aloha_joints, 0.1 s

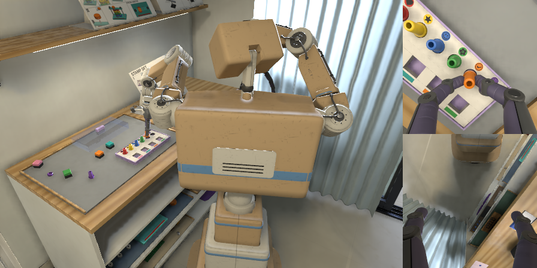R joints 139 -15 -120 57 -85 60 61, 407 -51 1081, 0 0 -100, 0 100 0, 126, tips 0 -74 146, 0 74 147. L joints 116 -4 128 97 41 23 15, 372 491 838, -8 16 -98, 94 35 -2, 11, tips 0 14 146, 0 -14 146. Torso joints 434. Base. Camera -800 24 1600, 83 13 -54, 14 -99 -2
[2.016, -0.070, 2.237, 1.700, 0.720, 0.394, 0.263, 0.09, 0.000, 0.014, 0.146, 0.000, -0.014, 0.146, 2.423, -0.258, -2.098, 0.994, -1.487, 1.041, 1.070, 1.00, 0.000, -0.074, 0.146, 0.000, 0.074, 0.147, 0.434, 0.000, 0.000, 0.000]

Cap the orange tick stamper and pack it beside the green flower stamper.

[1.985, -0.065, 2.247, 1.689, 0.713, 0.368, 0.272, 0.00, 0.000, -0.001, 0.138, 0.000, 0.008, 0.135, 2.422, -0.256, -2.095, 0.996, -1.487, 1.038, 1.071, 1.00, 0.000, -0.074, 0.146, 0.000, 0.074, 0.147, 0.435, 0.000, 0.000, 0.000]
